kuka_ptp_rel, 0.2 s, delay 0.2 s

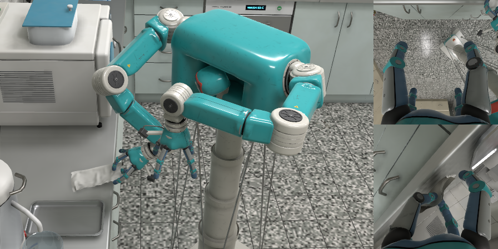R joints 78 13 -129 106 -133 98 -3, 357 -225 49, 57 -57 -59, 41 -42 81, 0, tips 0 -4 121, 63 0 123, 0 9 123, -98 0 107. L joints 89 43 -71 100 -83 92 -15, 435 109 325, 0 0 -100, 0 -100 0, 126, tips 0 73 123, 73 0 123, 0 -73 123, -73 0 123. Torso joints 634. Camera 1285 837 1263, -63 -51 -58, -66 75 5

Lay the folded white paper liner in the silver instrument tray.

R: PTP_REL {A1 5.17, A2 9.25, A3 2.04, A4 5.56, A5 2.00, A6 -8.11, A7 -6.12}
